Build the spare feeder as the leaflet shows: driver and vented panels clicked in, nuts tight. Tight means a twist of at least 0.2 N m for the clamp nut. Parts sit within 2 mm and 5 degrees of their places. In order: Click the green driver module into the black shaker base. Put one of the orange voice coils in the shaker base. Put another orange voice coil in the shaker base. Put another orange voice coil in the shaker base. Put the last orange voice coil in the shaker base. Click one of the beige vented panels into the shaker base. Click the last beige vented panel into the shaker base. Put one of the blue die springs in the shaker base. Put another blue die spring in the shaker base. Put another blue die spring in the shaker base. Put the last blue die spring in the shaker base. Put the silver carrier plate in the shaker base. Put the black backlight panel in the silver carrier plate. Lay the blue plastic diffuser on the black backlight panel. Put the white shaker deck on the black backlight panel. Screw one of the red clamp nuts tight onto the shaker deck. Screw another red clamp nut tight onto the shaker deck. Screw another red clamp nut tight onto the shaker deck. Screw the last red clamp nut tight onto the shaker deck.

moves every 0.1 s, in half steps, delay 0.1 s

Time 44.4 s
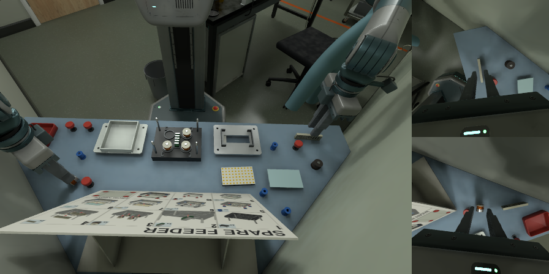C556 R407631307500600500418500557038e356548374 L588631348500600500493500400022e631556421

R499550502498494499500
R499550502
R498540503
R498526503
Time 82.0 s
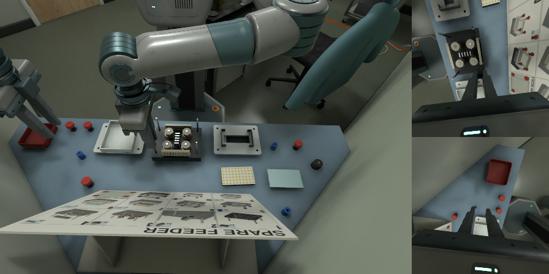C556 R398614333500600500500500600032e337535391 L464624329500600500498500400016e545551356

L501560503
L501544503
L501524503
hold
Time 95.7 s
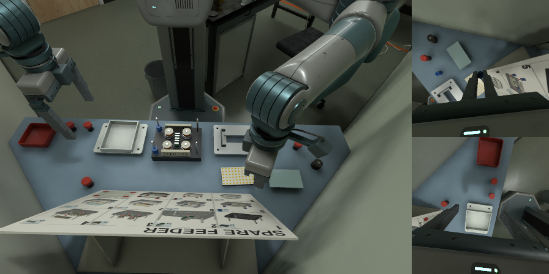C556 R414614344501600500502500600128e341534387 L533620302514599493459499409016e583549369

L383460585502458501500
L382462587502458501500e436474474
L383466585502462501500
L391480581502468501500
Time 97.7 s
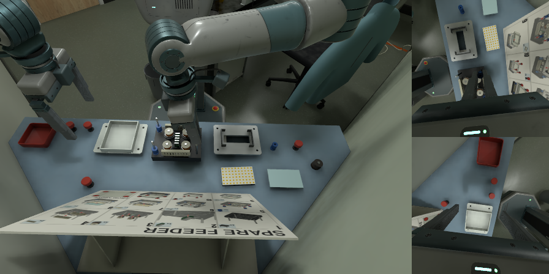C556 R414614344501600500502500600128e341534387 L495616329516599499498500400016e564546361

L502514501
L501522503
L501540503
L501556503
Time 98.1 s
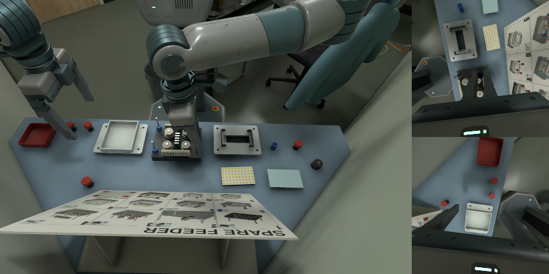C556 R414614344501600500502500600128e341534387 L495619329516599500498500400016e564547361

L502568501
L502572501
L502560501
L502544504
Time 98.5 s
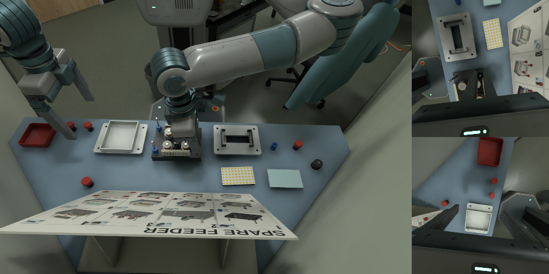C556 R414614344501600500502500600128e341534387 L495630329516599500498500400016e563553360

L501524503
hold
hold
hold
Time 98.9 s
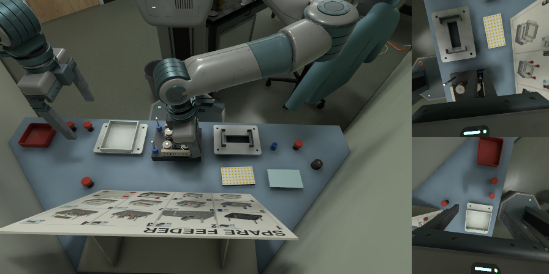C556 R414614344501600500502500600128e341534387 L495634329516599499498500400016e563556360

L502500501500500500512
hold
hold
hold
L501492503
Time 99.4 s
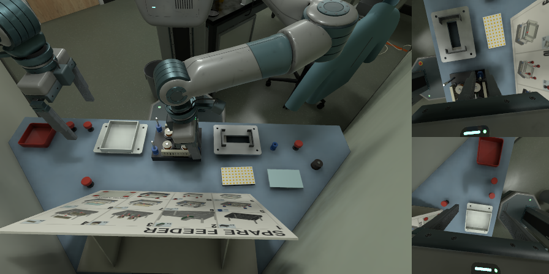C556 R414614344501600500502500600128e341534387 L495634329516599500498500400028e563556360

L498480503
L502460504
L511438505
L538432508501500503500
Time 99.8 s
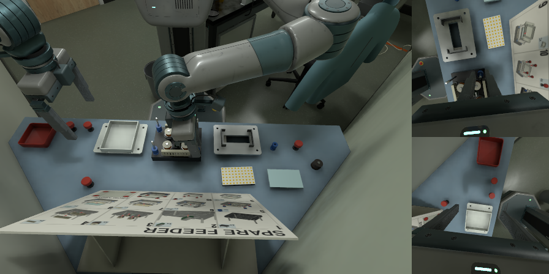C556 R414614344501600500502500600128e341534387 L495631329516599499498500400028e563555360

L573440513501500506500
L604458517502500508500
L622476519501500510500
L628488521501500510504e624500563
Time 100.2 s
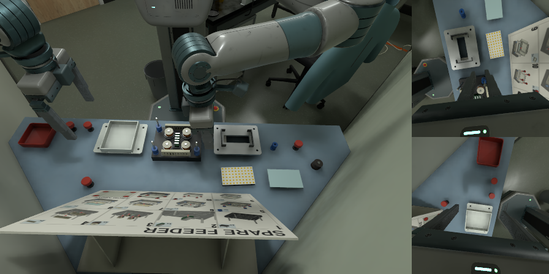C556 R414614344501600500502500600128e341534387 L507622331513599500498500400028e574550364

L633498521501500510500e621502571
L633502521501500510500
L631504520501500510500
L630506522501500510500
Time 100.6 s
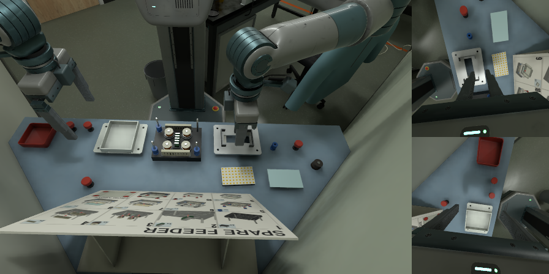C556 R414614344501600500502500600128e341534387 L528622334507600499498500400032e594550376

L630512522501500510500
L621520521502500508500
L609530517501500506500
L580538513
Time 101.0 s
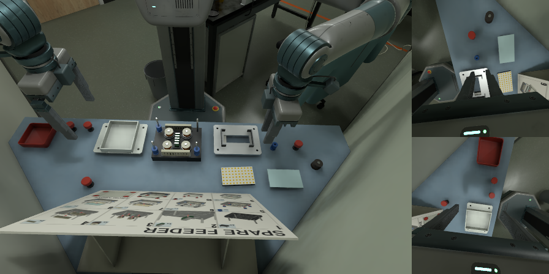C556 R414614344501600500502500600128e341534387 L548624337501600500498500400032e611553391

L552538508
L526532505
L509520504
L503510502
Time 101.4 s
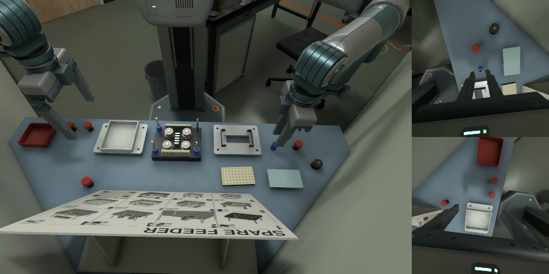C556 R414614344500600500502500600128e341534387 L557630338500600500498500400032e617556398

L501504503
hold
hold
hold
hold
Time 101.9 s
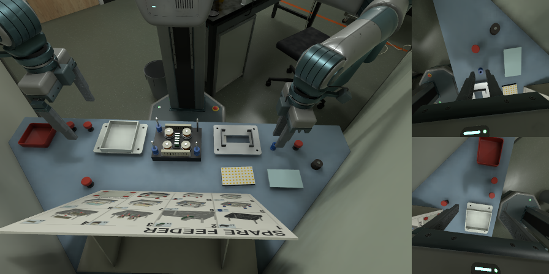C556 R414614344500600500502500600128e341534387 L557631338500600500498500400032e617557398

hold
L496498502
hold
hold
R499498502
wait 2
L499506502
L499516502
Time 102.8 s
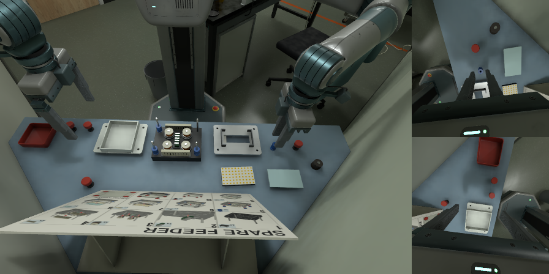C556 R414614344500600500502500600128e341534387 L557631338500600500498500400032e617557398

L499530502e496508495
L499540502
L499540502
L499534502
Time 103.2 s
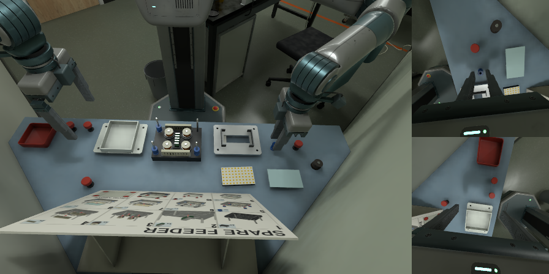C556 R414614344500600500502500600128e341534387 L557636338500600500498500400032e617558398

L500522500
L501512503
L501504503
hold
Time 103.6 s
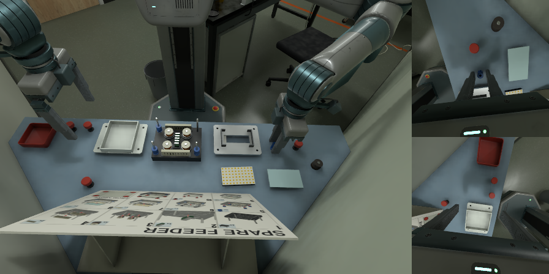C556 R414614344500600500502500600128e341534387 L557640338500600500498500400032e617560397

hold
L499498502499500502468
hold
hold
hold
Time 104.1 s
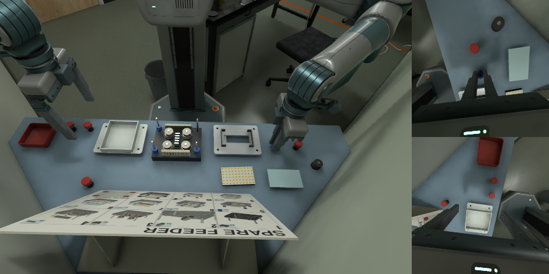C556 R414614344500600500502500600128e341534387 L557641338500600500498500400017e617560398

L499490502
L499476502
L486454503
L466432508
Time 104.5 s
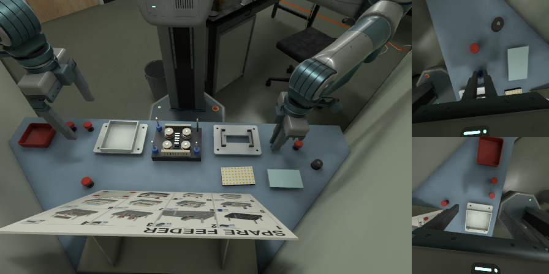C556 R414614344500600500502500600128e341534387 L557639338500600500498500400017e617560398

L435420514
Re502504497 L405418520e457464450
L382426525e441466434
L369436528e431468427
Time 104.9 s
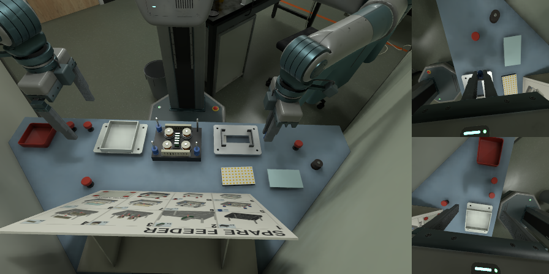C556 R414614344500600500502500600128e341534387 L546627340500600499498499400017e614555394

L363444529e420470425
Re507496497 L362448530
L361452532
L359452531
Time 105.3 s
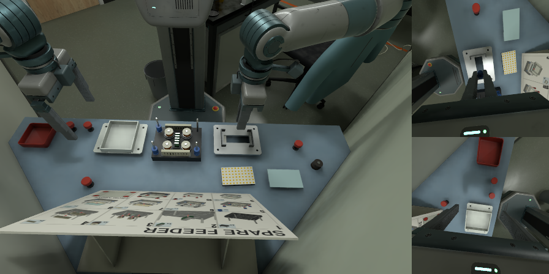C556 R414614344500600500502500600128e341535387 L524618344500600500498500400017e603550383

L362466530
L370480529
L393498523
L430516516
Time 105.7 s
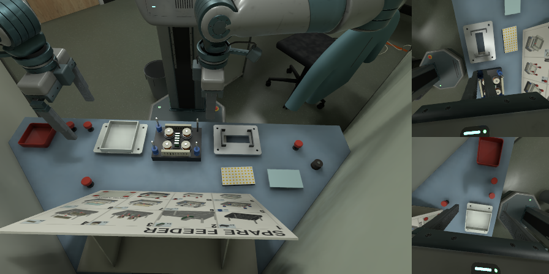C556 R414614344500600500502500600128e341533387 L502613348500600500498500400017e586545371

L462524511
L484520506
L495510504
hold
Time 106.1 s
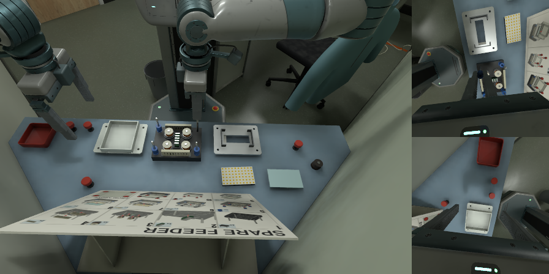C556 R414614344501600500502500600128e341533387 L495616350500600500498500400017e579547367

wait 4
L502500501
L503500502
hold
L503498502
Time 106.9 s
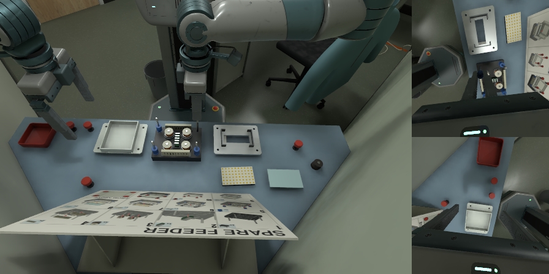C556 R414614344501600500502500600128e341533387 L495617350500600500498500400017e579548367

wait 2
L501500503
L499504502500498500500
L499514502
L501524503
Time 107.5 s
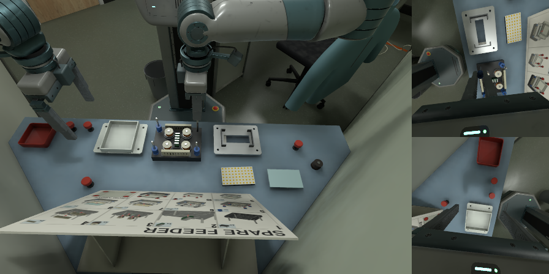C556 R414614344501600500502500600128e341533387 L495617350500600500498500400017e579548367

L502542501
L502556501
L502568501
L501570503
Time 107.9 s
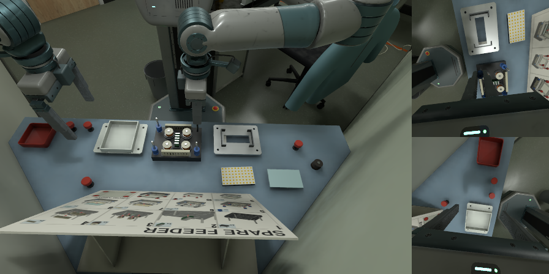C556 R414614344501600500502500600128e341533387 L495623350500600500499500400017e579551366

L501560503
L501544503
L502524501
hold
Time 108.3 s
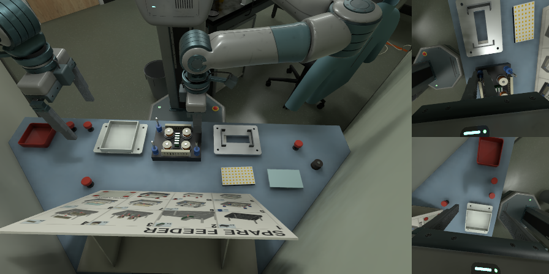C556 R414614344501600500502500600128e341533387 L495633350500600500499500400017e578558366

hold
hold
L501502503500500500511
hold
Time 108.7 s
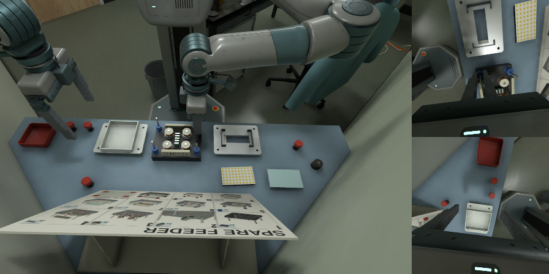C556 R414614344501600500502500600128e341533387 L495634350500600500499500400022e578559366

hold
hold
L502490501
L502478501
L507458500
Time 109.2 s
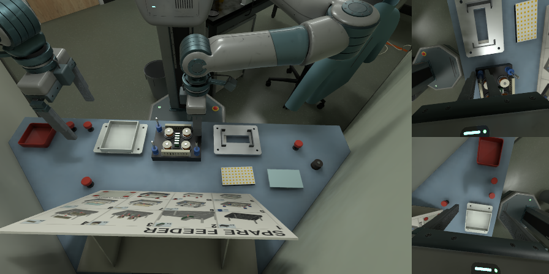C556 R414614344501600500502500600128e341533387 L495634350500600500499500400028e578559366

L516436498
L542430494e534454518
L578438487
L608460483500500500540
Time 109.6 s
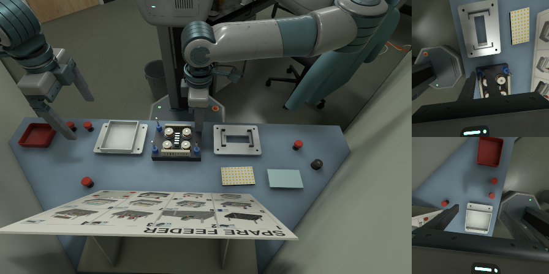C556 R414614344501600500502500600128e341533387 L498626349500600500499500400028e581554367

L627484479500498500540
L627508479500498500540
L613528482501500498540
L584540486501500498540
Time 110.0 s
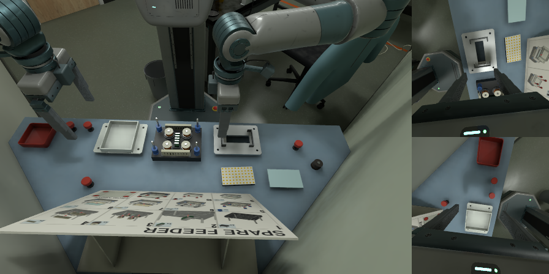C556 R414614344501600500502500600128e341534387 L516622346499600500499500400082e596552377

L550542493501500498519
L526534498
L510522499
L503512502
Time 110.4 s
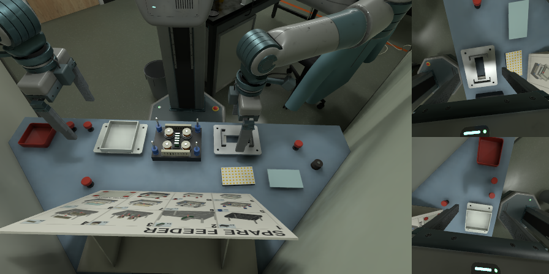C556 R414614344501600500502500600128e341534387 L527629344500600500499500400128e603555382

hold
hold
hold
L499508502
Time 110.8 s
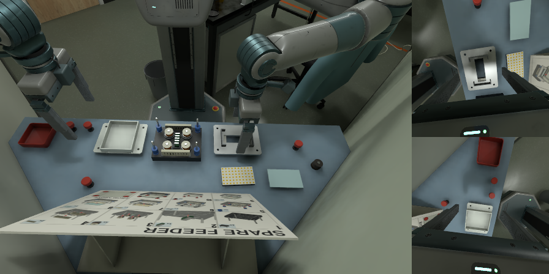C556 R414614344501600500502500600128e341534387 L527630344500600500499500400128e603556382

L501520503
L501538503e495518497
L501550503e497522498
L499550502
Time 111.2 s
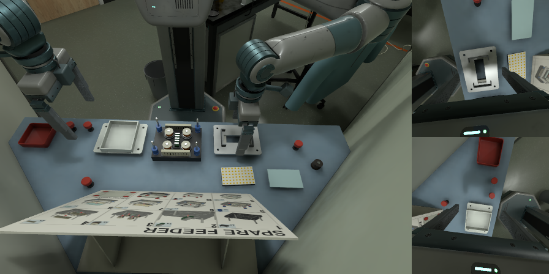C556 R414614344501600500502500600128e341534387 L527634344500600500499500400128e603558382

L499540502
L499526502
L501514503
hold
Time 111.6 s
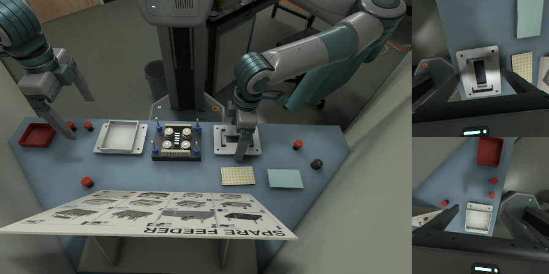C556 R414614344501600500502500600128e341534387 L527641344500600500499500400128e602561382

hold
hold
L499498502500500500460
L499498502500500500460
L499498502500500500460
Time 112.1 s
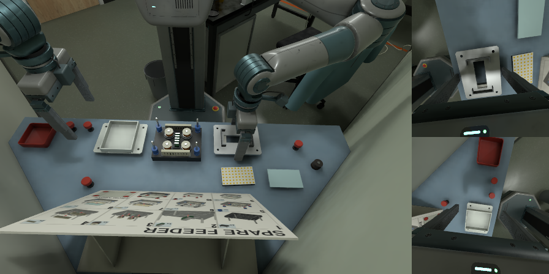C556 R414614344501600500502500600128e341533387 L527641344500600500499500400120e602561382

L499498502499500502490
L499492502500500500490
L499478502500500500490
L499454502
L497426501
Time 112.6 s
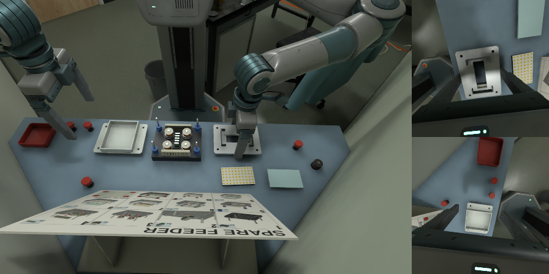C556 R414614344500600500502500600128e341534387 L527641344500600501499501400114e602561382

L483404501
L461392498
L430396497e444442458
L403412493
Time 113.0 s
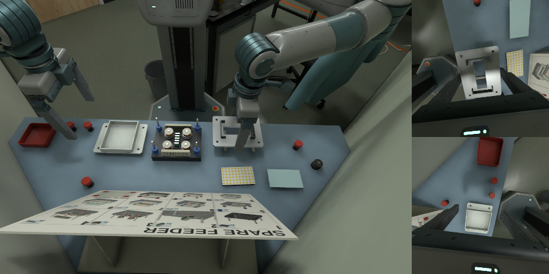C556 R414614344500600500502500600128e341533387 L525628344500600500499500400114e601555381

L385430493
L371446491
L367462491
L362478490
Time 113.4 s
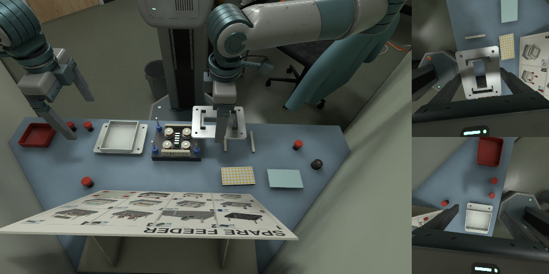C556 R414614344501600500502500600128e341534387 L508615342500600501499501400114e587547372

L370494490
L383514492
L412530494
L446538498
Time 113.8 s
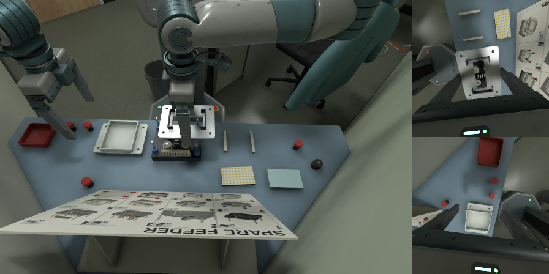C556 R414614344501600500502500600128e341534387 L487614340501600501499501400114e568546362

L476532501
L492520502
L499510502
hold
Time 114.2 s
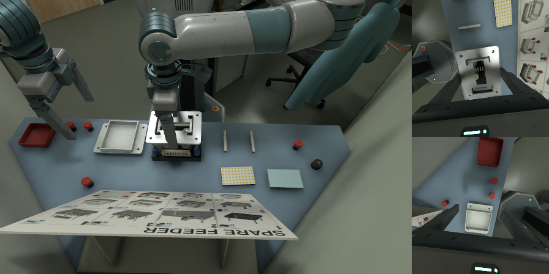C556 R414614344501600500502500600128e341534387 L480619339500600500499500400114e562550360

hold
hold
hold
L502500504
L502504504
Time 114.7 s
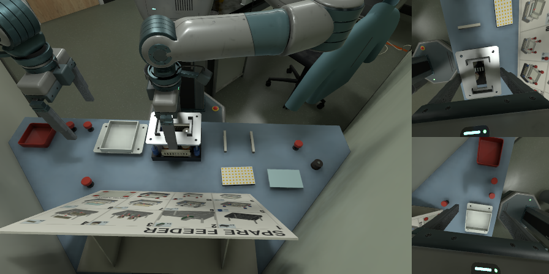C556 R414614344501600500502500600128e341534387 L479620339500600500499500400114e562550360

L502512504
L502522504
L503536502
L501548503
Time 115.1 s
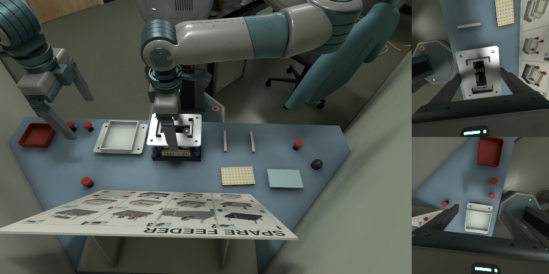C556 R414614344501600500502500600128e341534387 L480623339500600500499500400114e562551360

L501548503
L501540503
L501524503
hold
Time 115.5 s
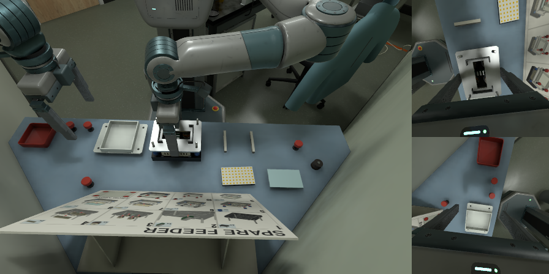C556 R414614344501600500502500600128e341534387 L480631339500600501499501400114e562556360

hold
hold
L501502503499500502514
hold
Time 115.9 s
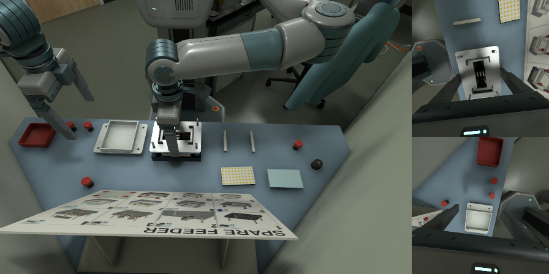C556 R414614344501600500502500600128e341534387 L480631339500600500499500400116e562557360

L502500501
L502498501500500500500
L502494501
L502484501
L503468502
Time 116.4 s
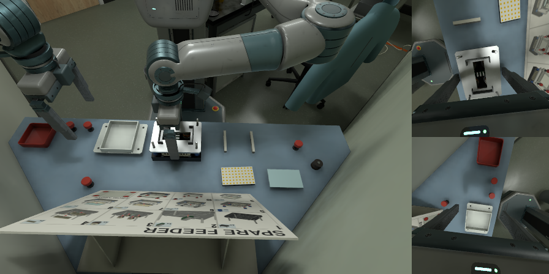C556 R414614344501600500502500600128e341534387 L480632339500600500499500400128e562557360

L508444498
L520424492
L547422476500498500500
L575432459
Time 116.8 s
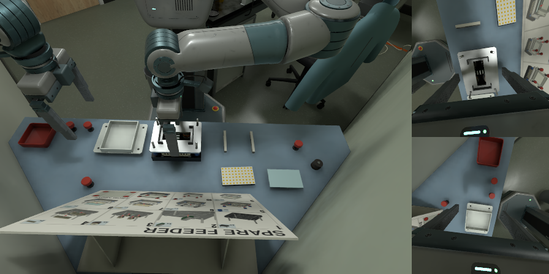C556 R414614344501600500502500600128e341534387 L481625339500600500499500400128e563553360

L602460445500496500500
L614484437500496500460
L620506436500496500460
L621518434500496500460e565514529
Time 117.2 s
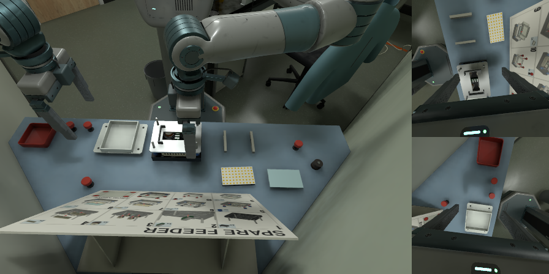C556 R414614344501600500502500600128e341534387 L494617331500600500501500400123e573550364

L618528435498496499478e556512528
L615536435498496499500
L604544442498496499500
L587548452
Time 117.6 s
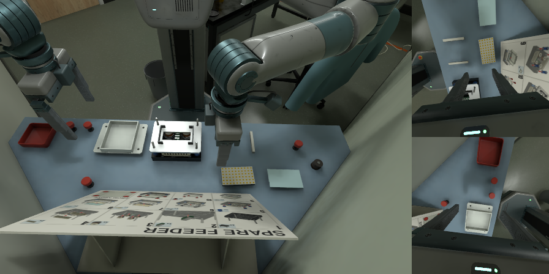C556 R414614344501600500502500600128e341535387 L514621320500600500503500400070e584552369

L562550469
L536544483
L514530493
L506518499
